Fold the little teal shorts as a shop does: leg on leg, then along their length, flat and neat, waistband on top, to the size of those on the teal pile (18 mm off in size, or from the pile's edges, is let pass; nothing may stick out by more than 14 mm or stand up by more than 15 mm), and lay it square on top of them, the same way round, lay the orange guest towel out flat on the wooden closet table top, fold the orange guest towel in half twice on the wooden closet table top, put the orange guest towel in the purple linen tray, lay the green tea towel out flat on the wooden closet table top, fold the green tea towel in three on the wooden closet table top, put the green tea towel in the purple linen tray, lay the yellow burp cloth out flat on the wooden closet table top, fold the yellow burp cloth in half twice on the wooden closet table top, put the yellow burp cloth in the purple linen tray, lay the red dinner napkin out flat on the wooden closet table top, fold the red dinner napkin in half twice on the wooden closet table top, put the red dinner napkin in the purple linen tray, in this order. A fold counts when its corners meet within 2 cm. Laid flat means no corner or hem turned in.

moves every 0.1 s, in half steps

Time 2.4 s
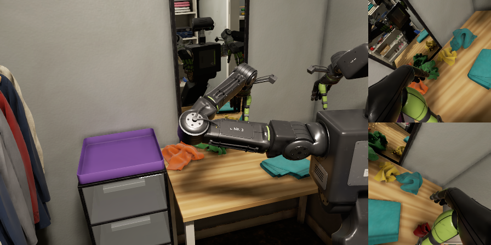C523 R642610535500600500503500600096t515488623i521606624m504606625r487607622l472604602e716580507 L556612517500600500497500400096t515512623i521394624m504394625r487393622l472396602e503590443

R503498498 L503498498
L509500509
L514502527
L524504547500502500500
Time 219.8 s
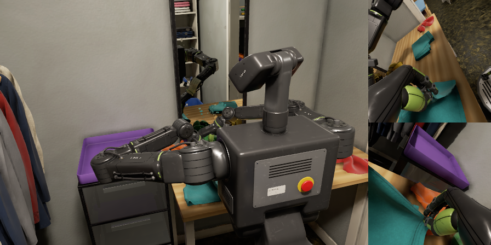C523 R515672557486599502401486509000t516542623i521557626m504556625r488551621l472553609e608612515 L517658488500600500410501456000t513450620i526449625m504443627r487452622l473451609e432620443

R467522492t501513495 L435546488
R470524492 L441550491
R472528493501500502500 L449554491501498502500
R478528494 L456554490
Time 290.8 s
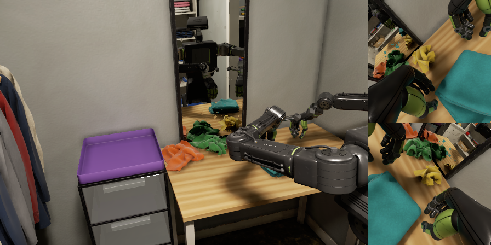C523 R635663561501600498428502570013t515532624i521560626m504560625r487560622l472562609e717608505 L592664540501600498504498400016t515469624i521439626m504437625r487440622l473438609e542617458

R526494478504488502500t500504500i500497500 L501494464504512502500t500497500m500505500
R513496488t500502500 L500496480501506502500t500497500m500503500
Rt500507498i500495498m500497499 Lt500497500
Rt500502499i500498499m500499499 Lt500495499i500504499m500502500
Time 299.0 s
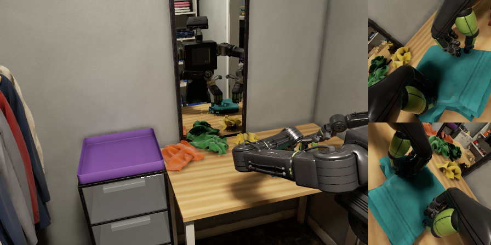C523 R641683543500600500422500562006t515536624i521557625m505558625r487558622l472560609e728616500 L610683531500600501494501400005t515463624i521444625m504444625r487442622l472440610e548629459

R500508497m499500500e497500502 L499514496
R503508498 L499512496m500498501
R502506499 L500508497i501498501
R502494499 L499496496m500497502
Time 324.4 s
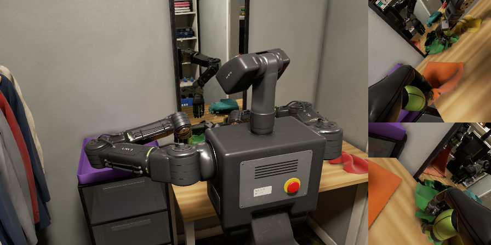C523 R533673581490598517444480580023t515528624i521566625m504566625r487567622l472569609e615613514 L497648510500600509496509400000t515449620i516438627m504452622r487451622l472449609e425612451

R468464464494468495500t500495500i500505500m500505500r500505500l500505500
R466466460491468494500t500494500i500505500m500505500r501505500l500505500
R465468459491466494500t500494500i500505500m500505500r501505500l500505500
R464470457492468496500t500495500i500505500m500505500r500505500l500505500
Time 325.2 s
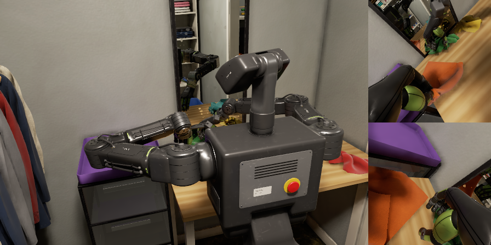C523 R520663567492600504416491554043t515517624i521576625m504576625r487577622l472578610e610607515 L497648510501600509496509400000t515449620i516438627m504452622r487451622l472449609e425612451

hold
hold
L503490500503502500500
L507480502
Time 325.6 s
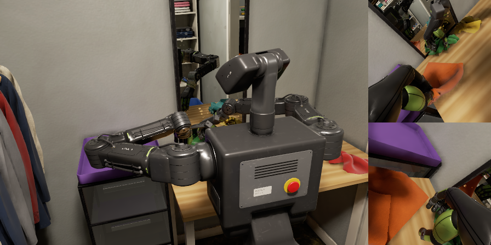C523 R520663567492600504416491554044t515517624i521576625m504577625r487577622l472578610e610607515 L497647511500600510495510401000t515449620i516438627m504452622r487451622l472449609e425611451

L509470506503504500500
L511462509504504499500
L513458511504504499500
L513458511504504499500e507478512
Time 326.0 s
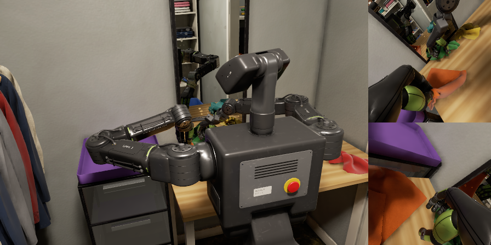C523 R520663567492600504416491554044t515517624i521576625m504577625r487577622l472578610e610607515 L499638513501599513492513401000t515449620i516438627m504452622r487451622l472449609e427607454

L514458509504504499500
L513458508504506499500
L514458509506506501500
L513460511506504501500
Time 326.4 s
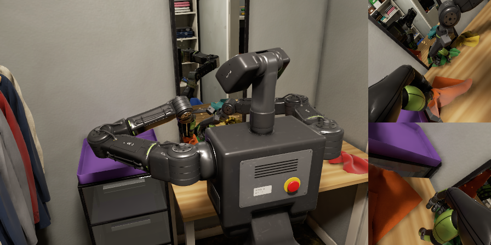C523 R520663567492600504416491554044t515517624i521576625m504577625r487577622l472578610e610607515 L502630516502599516489516402000t515449620i516438627m504452622r487451622l472449609e428604456

L511468509504504499500
L508476504
L506486501
hold
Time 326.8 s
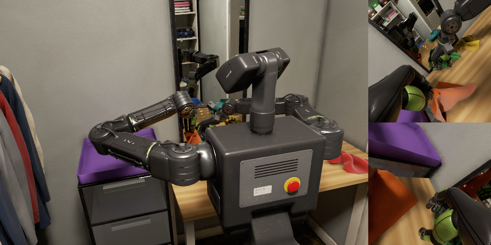C523 R520663567492600504416491554044t515517624i521576625m504577625r487577622l472578610e610607515 L503627517502599517487517402000t515449620i516438627m504452622r487451622l472449609e429602458

hold
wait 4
R516490495501496502500 L503486500504500499500
R532484494504494505500 L502474503507502500500
R551480492506492508500 L501460509509502499500
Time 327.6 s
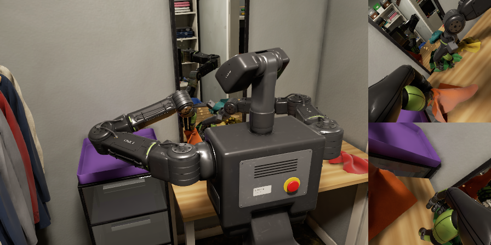C523 R523661567491599505415489552044t515517624i521576625m504577625r487577622l472578610e614607515 L503624518503598519487520403000t515449620i516438627m504452622r487451622l472449609e429602458

R562478490504490509500e568500485 L502452513509502499500
R565476487504488509500e569502482 L502448513512502499500e500480500
R561476485505488511500e568508478 L504450512512502499500
R555476484505488511500e561510475 L499448513513502498500
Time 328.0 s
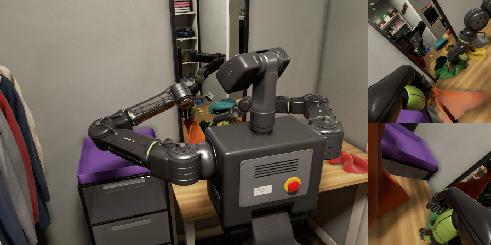C523 R536657564483598509412481544044t515517624i521576625m504577625r487577622l472578610e630607511 L503614521504596527486527405000t515449620i516437627m504452622r487451622l472449609e429598458

R554480483504488509500t500499500i500502500m500501500r500501500l500501500e557514476 L499452513512502499500t504479488
R549474486504488512500e551512475 L499450516513502498500
R549484482504488512500t500497500i500503500m500503500r500503500l500503500 L499458516510504497500
R545474480506488515500m500502500 L499448516515504497500
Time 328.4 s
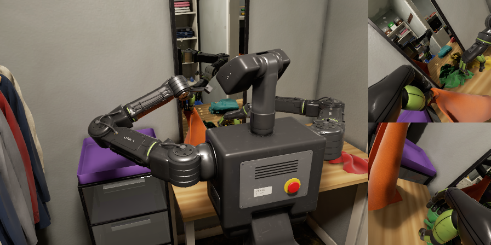C523 R547652561474596511411472535046t515516624i521578625m504578625r487578622l472580610e642610505 L503604525506593535484536408000t515449620i516437627m504453622r487451622l472449609e430596458

R543480474505488516500t500496500i500504500m500503500r500504500l500504500 L498454514515504497500
R540480473505488516500 L496454515515504497500
R538482470505488516500t500496500i500504500m500504500r500504500l500504500 L495454516513502498500
R534484468505488516500 L497456517513502498500
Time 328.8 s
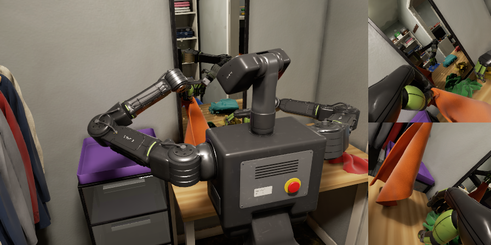C523 R555648556461592512412460526054t515512624i522582625m504581625r487582622l472584610e652615497 L502594529509589544483545412000t515448620i516437627m504453622r487451622l472449609e430594458

R531484468505490516500t500497500i499503500m500503500r500503500l500503500 L499458516515504497500e502490499
R524486472502492513500 L498464511513504498500
R516490478501492509500 L496474508509502499500
R507496485 L498486504
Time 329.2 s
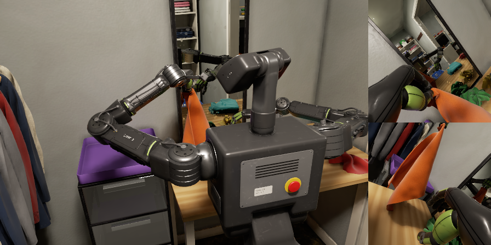C523 R560645550452587511415451519059t514510624i521584625m504584625r487585622l472587610e658618491 L502587533511585551482552417000t515448620i516437627m504453622r487451622l472449609e430593458

hold
hold
L498498497
hold
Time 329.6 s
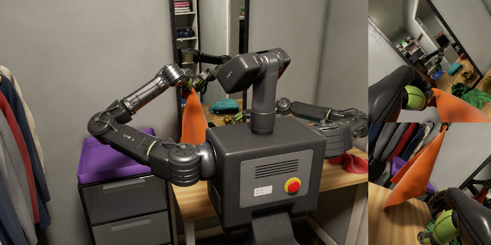C523 R560646550452587511415450519060t514510624i521585625m504584625r487585622l472587610e658618491 L502587533511585552482553417000t515448620i516437627m504453622r487451622l472449609e430593458

hold
hold
R498498497 L498498497
hold
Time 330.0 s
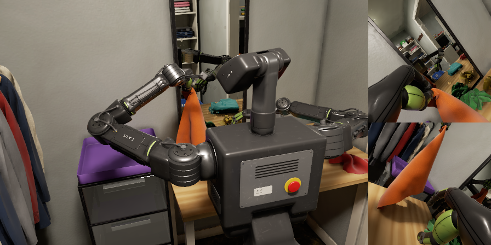C523 R560646550452587511415450519060t514510624i521585625m504584625r487585622l472587610e658618491 L502587533511585552482553417000t515448620i516437627m504453622r487451622l472449609e430593458

hold
hold
hold
hold
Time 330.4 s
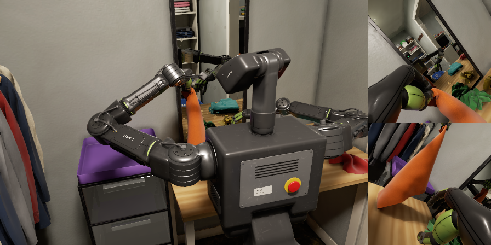C523 R560646550452587511415450519060t514510624i521585625m504584625r487585622l472587610e658618491 L502587533511585552482553417000t515448620i516437627m504453622r487451622l472449609e430593458

hold
hold
hold
hold
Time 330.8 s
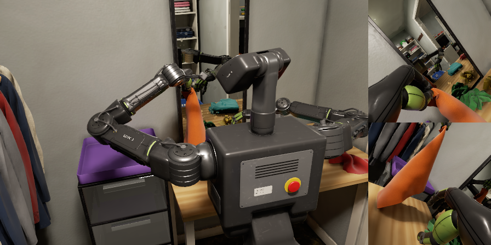C523 R560646550452587511415450519060t514510624i521585625m504584625r487585622l472587610e658618491 L502587533511585552482553417000t515448620i516437627m504453622r487451622l472449609e430593458

hold
hold
hold
hold
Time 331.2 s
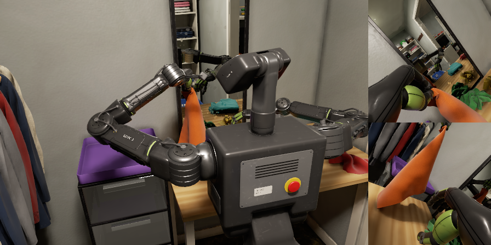C523 R560646550452587511415450519060t514510624i521585625m504584625r487585622l472587610e658618491 L502587533511585552482553417000t515448620i516437627m504453622r487451622l472449609e430593458

hold
hold
hold
hold
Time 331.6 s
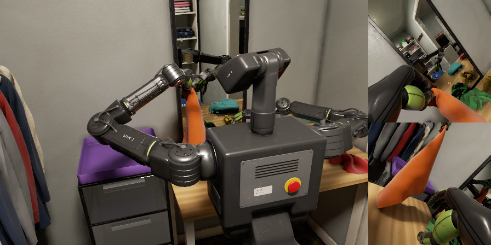C523 R560646550452587511415450519060t514510624i521585625m504584625r487585622l472587610e658618491 L502587533511585552482553417000t515448620i516437627m504453622r487451622l472449609e430593458

hold
hold
hold
hold
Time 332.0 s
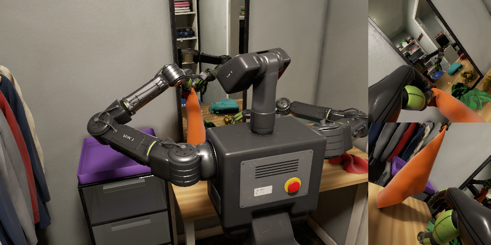C523 R560646550452587511415450519060t514510624i521585625m504584625r487585622l472587610e658618491 L502587533511585552482553417000t515448620i516437627m504453622r487451622l472449609e430593458

hold
hold
hold
hold
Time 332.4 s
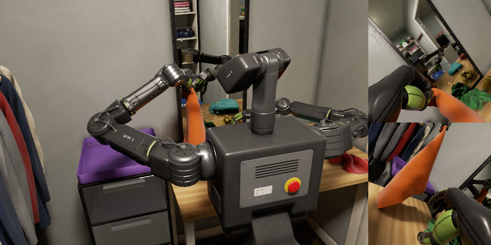C523 R560646550452587511415450519060t514510624i521585625m504584625r487585622l472587610e658618491 L502587533511585552482553417000t515448620i516437627m504453622r487451622l472449609e430593458

hold
hold
hold
hold
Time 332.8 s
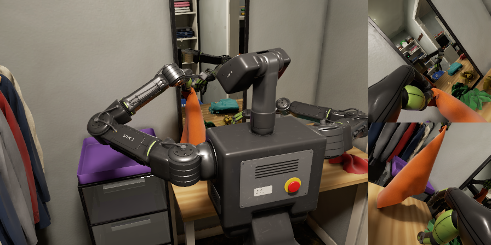C523 R560646550452587511415450519060t514510624i521585625m504584625r487585622l472587610e658618491 L502587533511585552482553417000t515448620i516437627m504453622r487451622l472449609e430593458

hold
hold
hold
hold
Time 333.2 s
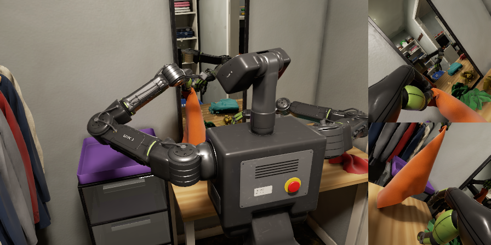C523 R560646550452587511415450519060t514510624i521585625m504584625r487585622l472587610e658618491 L502587533511585552482553417000t515448620i516437627m504453622r487451622l472449609e430593458

hold
hold
hold
hold
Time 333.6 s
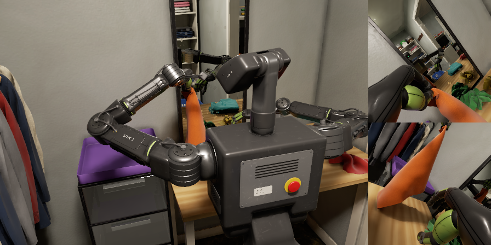C523 R560646550452587511415450519060t514510624i521585625m504584625r487585622l472587610e658618491 L502587533511585552482553417000t515448620i516437627m504453622r487451622l472449609e430593458

hold
hold
hold
hold
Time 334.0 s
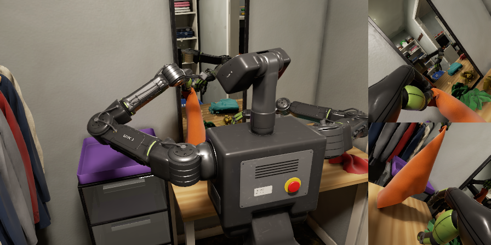C523 R560646550452587511415450519060t514510624i521585625m504584625r487585622l472587610e658618491 L502587533511585552482553417000t515448620i516437627m504453622r487451622l472449609e430593458

hold
hold
hold
hold
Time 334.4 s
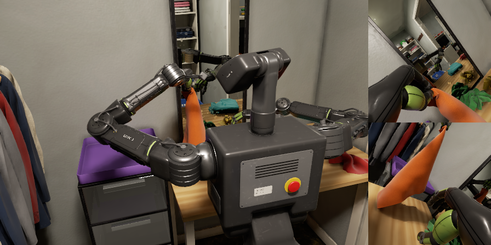C523 R560646550452587511415450519060t514510624i521585625m504584625r487585622l472587610e658618491 L502587533511585552482553417000t515448620i516437627m504453622r487451622l472449609e430593458

hold
hold
hold
hold
hold
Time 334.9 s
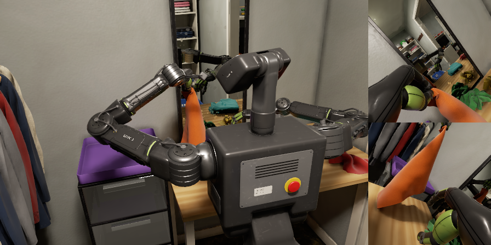C523 R560646550452587511415450519060t514510624i521585625m504584625r487585622l472587610e658618491 L502587533511585552482553417000t515448620i516437627m504453622r487451622l472449609e430593458

hold
R502498486500504500500 L499490498500494500500
R504500472499508498500 L497484500502486499500
R505504456498510494500 L497478500502478499500
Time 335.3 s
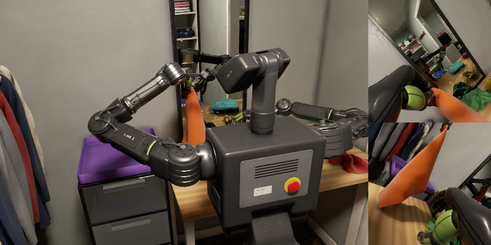C523 R561646547452587512416451521060t514510624i521585625m504584625r487585622l472587610e660617489 L501585533509585552486553416000t515448620i516436627m504453622r487451622l472449609e431592459

R505506446497514492500 L496474501501472502500
R503504443497516492500 L492472503501468502500
R501502444498514494500t501501500i500499500m500499500r500499500l501499500e522468476 L492478503500468500500
R497502448498512494500 L493486500500470500500
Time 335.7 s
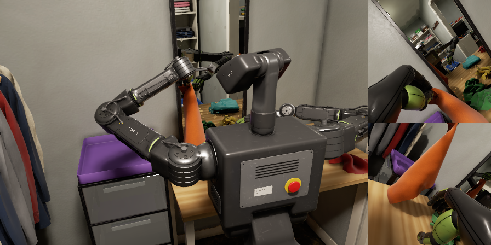C523 R562647536458590515416456531059t515510624i521584625m504584625r487585622l472587610e666611483 L500580534497585553504553416000t515448620i516436627m504453622r487451622l472449609e436585464

R494504448498510494500m501500500r500497500l500497500 L490492500500472500500
R492504449498508494500t500506500i500497500m500499500 L489496498500474500500
R495504449498508494500t500504500i500495500m500496500r500496500l500497500 L489498498500476500500
R495504452495506494500t500505500i500497500m500498500l500498500 L490498497500476500500
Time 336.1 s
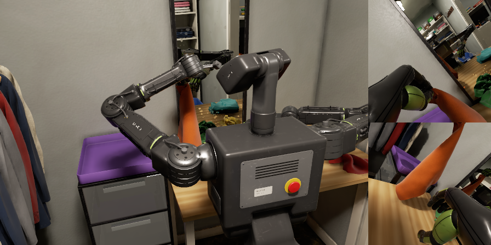C523 R561649526464592517416460537053t515514624i521581625m504582625r487582622l472584610e668609480 L497580535487585552521553418000t515448620i516437627m504453622r487451622l472449609e441581467

R496502454496506495500i500496500m500496500r500496500l500497500 L490498497500476500500
R497502458498506494500t500503500i500498500m500499500l500497500 L489498498500478500500e518478507
R497504462498506494500t500508499i500495500m500498500r500497500l500497500 L489498498500478500500e516472501
R498502470498504497500t500501500i500499500 L489496498501482502500e512472499
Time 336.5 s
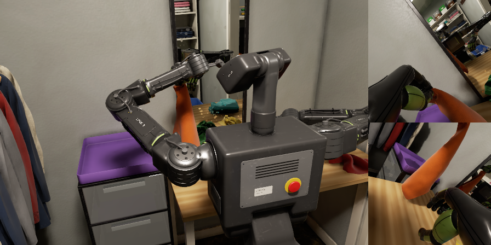C523 R561650517468593516417464542045t515518624i520577625m504579625r487578622l473580610e669609478 L495580535479585549535553423000t515448620i516437627m504453622r487451622l472449609e445577469

R498502477498504497500t500507499i500496500m500497500 L490498497500486503500e509480499
R498500487t500497500i501500500 Le506488498
hold
hold
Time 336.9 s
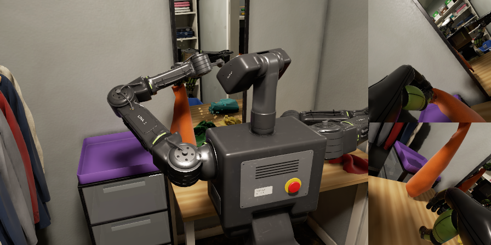C523 R561650514470594516417466544042t515519624i521576625m504577625r487577622l473579610e669610478 L494580535475585547539553425000t515448619i516437627m504453622r487451622l472449609e446574469

hold
hold
hold
hold
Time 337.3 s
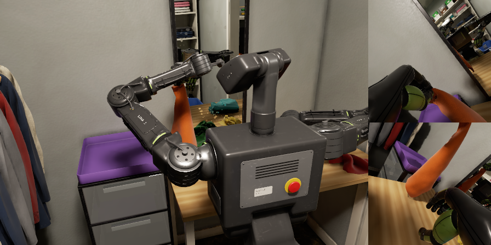C523 R561650514470594516417466544044t515518624i521576625m504576625r487577622l473579610e669610478 L494580535475585547539553425000t515448619i516437627m504453622r487451622l472449609e446574469

hold
hold
hold
hold
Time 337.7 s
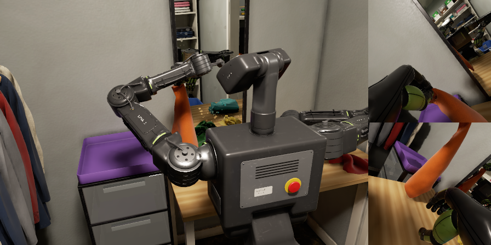C523 R561650514470594516417466544044t515518624i521576625m504576625r487577622l473579610e669610478 L494580535475585547539553425000t515448619i516437627m504453622r487451622l472449609e446574469

hold
hold
hold
hold
